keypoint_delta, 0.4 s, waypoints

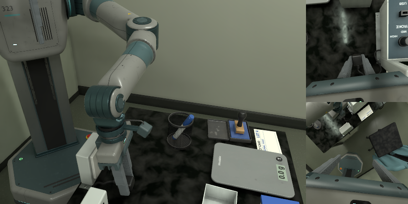R -347 215 607, 0 100 0, -87 0 -49, 128. L -66 553 464, 14 99 -2, -18 0 -98, 35. Camera 584, 0 53 85, 100 -1 0

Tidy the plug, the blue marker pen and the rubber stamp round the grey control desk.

R500500500500500500500500500 L501504500500500506498500495
